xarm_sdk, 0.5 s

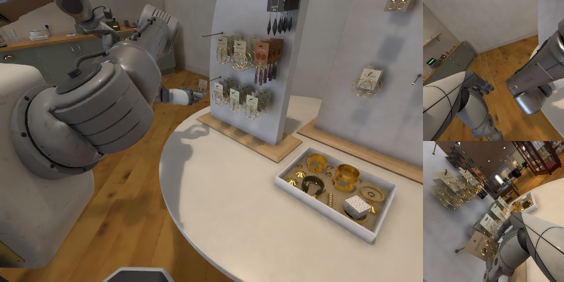R 712 -304 224, 71 -67 -20, -69 -73 0, 26, tips 15 21 122, 17 78 124, 7 48 69, -11 45 62. L 597 -14 392, 0 0 -100, -100 0 0, 104, tips 9 10 133, 25 -112 135, 6 -113 135, -11 -113 131. Camera -167 -401 584, 81 6 -59, 4 -100 -4
right.set_servo_cartesian([711.8, -303.8, 224.3, 179.7, -78.7, -42.9])
right.set_gripper_position(212)
right.move_thumb(14.8, 21.2, 122.5)
right.move_index(17.1, 78.4, 124.0)
right.move_middle(6.5, 48.1, 69.4)
right.move_ring(-10.6, 45.5, 62.2)
left.set_servo_cartesian([596.8, -13.5, 392.3, 179.9, 0.1, -90.0])
left.set_gripper_position(850)
left.move_thumb(8.8, 9.9, 133.1)
left.move_index(24.9, -112.5, 134.8)
left.move_middle(6.5, -112.6, 135.3)
left.move_ring(-11.4, -113.2, 131.3)

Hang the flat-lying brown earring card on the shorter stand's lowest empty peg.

right.set_servo_cartesian([713.4, -307.8, 222.9, 179.6, -78.7, -42.8])
right.set_gripper_position(90)
right.move_thumb(14.8, 25.3, 121.4)
right.move_index(17.1, 74.2, 123.0)
right.move_middle(6.5, 48.1, 71.4)
right.move_ring(-10.6, 45.5, 63.2)
left.set_servo_cartesian([596.8, -13.4, 392.3, 179.9, 0.1, -90.0])
